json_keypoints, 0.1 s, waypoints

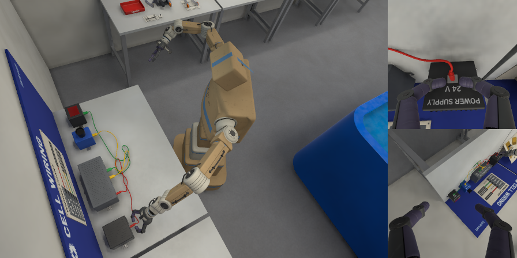R 471 -398 1001, 50 74 -46, -30 64 71, 92, tips 0 -55 146, 0 54 147. L 467 670 859, 56 32 -77, -50 87 0, 22, tips 0 20 130, 0 -19 130. Base. Camera 340 827 2276, -12 -48 -87, -99 -1 14
{"right": {"points": [410.7, -486.5, 1055.7, 487.5, -434.2, 961.3, 454.0, -362.2, 1040.7], "thumb": [0.0, -54.8, 146.2], "index": [0.0, 54.1, 146.6]}, "left": {"points": [400.2, 631.4, 950.4, 456.8, 688.1, 858.6, 477.6, 651.5, 858.6], "thumb": [0.0, 19.8, 130.0], "index": [0.0, -18.9, 130.2]}, "base": [0.0, 0.0, 0.000]}

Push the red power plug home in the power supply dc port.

{"right": {"points": [410.4, -486.4, 1055.3, 487.1, -433.7, 961.1, 454.0, -362.3, 1040.6], "thumb": [0.0, -54.5, 146.1], "index": [0.0, 53.2, 146.7]}, "left": {"points": [399.8, 631.5, 951.3, 456.5, 687.8, 859.4, 477.3, 651.5, 859.4], "index": [0.0, -19.2, 130.3]}, "base": [-0.2, 0.1, 0.001]}
